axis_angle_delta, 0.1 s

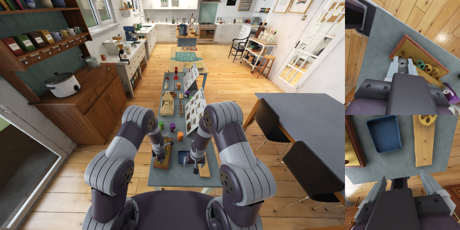R 325 -131 134, 0 0 -100, 0 -100 0, 94. L 379 82 102, 0 0 -100, 95 30 0, 24. Base. Camera 25 0 865, 72 0 -70, 0 -100 0

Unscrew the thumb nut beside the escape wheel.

right position: 0.0 0.0 0.0; rotation: -0.15 -0.99 0.00 0.1
left position: 0.0 0.0 0.0; rotation: 0.00 0.00 1.00 20.0; gripper: 2.0
base: 0.0 0.0 0.0
